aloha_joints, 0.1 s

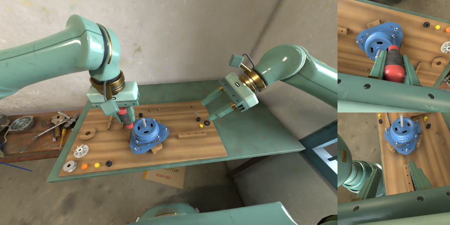R joints 74 67 -55 124 -87 81 -62, 401 -167 247, -1 71 -71, 100 1 -1, 58. L joints 102 32 -78 118 142 -126 -49, 401 103 238, 1 0 -100, 1 100 0, 29. Torso joints 290. Base. Camera 163 -9 522, 65 -7 -75, -11 -99 0
[1.783, 0.558, -1.364, 2.063, 2.486, -2.194, -0.861, 0.26, 1.284, 1.177, -0.957, 2.163, -1.524, 1.416, -1.085, 0.53, 0.290, 0.000, 0.000, 0.000]

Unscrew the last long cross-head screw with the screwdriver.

[1.696, 0.539, -1.266, 2.065, 2.531, -2.323, -1.288, 0.00, 1.284, 1.177, -0.958, 2.163, -1.525, 1.415, -1.084, 0.53, 0.290, 0.000, 0.000, 0.000]
